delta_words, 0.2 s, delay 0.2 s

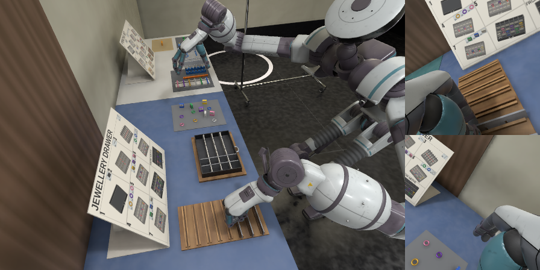R -72 509 1015, 0 100 0, -96 0 -28, 119, tips 21 -14 152, 30 130 154, 6 130 155. L 76 709 370, 0 100 0, 93 0 36, 0, tips 21 -48 154, 25 -68 156, 9 -54 93. Base. Camera 742, -4 68 73, 100 5 0

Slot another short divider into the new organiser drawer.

R right 0t500500500i500500500 L left 7 up 43 away 30 cw 9t501488495i502511495m500500493 B500500500
